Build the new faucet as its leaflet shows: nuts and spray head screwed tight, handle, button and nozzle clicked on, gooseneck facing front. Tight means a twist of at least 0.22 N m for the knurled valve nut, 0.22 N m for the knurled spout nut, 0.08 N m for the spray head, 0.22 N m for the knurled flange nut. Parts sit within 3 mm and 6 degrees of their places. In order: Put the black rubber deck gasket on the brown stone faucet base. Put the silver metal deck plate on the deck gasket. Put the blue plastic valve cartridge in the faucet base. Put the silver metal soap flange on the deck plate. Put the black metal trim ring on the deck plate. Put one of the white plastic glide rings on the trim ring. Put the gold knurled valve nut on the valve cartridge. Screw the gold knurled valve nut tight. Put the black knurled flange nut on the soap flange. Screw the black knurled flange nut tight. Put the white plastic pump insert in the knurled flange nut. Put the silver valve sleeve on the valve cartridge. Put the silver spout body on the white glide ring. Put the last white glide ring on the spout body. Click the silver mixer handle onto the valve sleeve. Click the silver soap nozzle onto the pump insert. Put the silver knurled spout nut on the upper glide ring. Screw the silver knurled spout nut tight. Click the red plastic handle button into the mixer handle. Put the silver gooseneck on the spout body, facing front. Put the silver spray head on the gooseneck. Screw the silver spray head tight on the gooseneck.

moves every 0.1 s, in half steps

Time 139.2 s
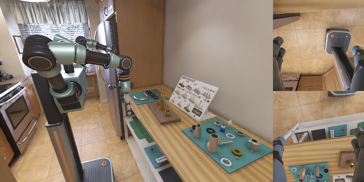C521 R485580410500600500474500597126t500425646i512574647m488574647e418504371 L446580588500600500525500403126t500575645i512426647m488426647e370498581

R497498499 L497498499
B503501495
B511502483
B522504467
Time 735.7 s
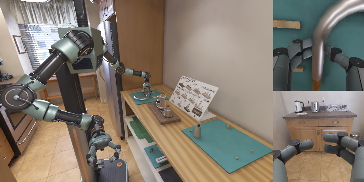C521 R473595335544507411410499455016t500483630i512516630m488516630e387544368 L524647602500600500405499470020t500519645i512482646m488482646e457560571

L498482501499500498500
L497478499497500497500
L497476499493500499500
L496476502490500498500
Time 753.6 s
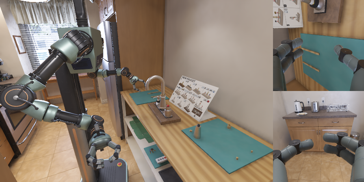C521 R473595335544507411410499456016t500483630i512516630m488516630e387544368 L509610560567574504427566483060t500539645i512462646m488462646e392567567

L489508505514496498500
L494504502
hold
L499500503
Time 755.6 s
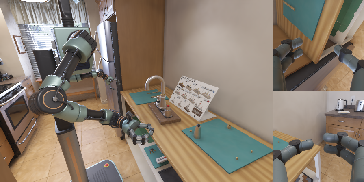C521 R514595367580507441441499420016t500483630i512516630m488516630e422544357 L442611584556574538442567454060t500539645i512462646m488462646e336568532

B476488585
B476488586
B476488585
B477489584
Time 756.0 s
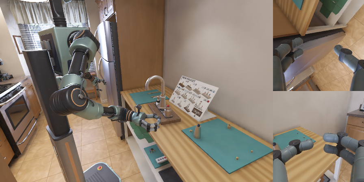C521 R528595390592507462462499407016t500483630i512516630m488516630e441544358 L405611582545574550455567441060t500539645i512462646m488462646e315568506

B477489583
L500500500 B478489579
B479490574
B480490571
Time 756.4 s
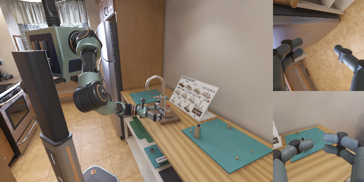C521 R536595417599507487487499401016t500483630i512516630m488516630e459544363 L368611572530574560472567431060t500539645i512462646m488462646e302568478

B481491566
B483492558
B486494551
B488495545
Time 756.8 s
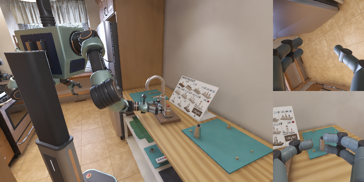C521 R538595433600507502502500400016t500483630i512516630m488516630e471544370 L349611561521574564482567428060t500539645i512462646m488462646e297568455

B490496537
B492496528
B494497520
B497499511
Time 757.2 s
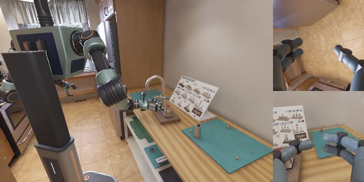C521 R538595444599507511511500401016t500483630i512516630m488516630e477544374 L338611553515574566489567427060t500539645i512462646m488462646e296568444

hold
hold
hold
hold
